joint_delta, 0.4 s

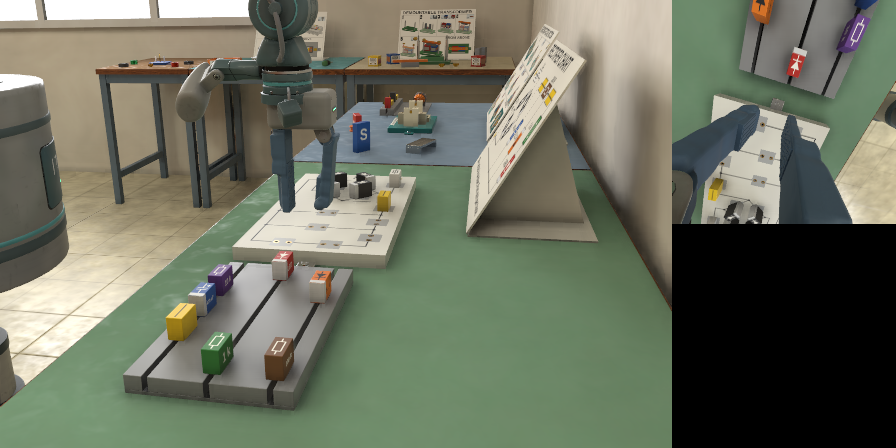R joints 29 46 112 1 22 -87, 469 -236 95, 0 1 -100, -85 53 0, 32. Torso joints 280. Base. Camera 221 -1076 356, 33 89 -32, 94 -35 -2

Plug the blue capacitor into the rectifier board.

R629480563484460386500 B500500500
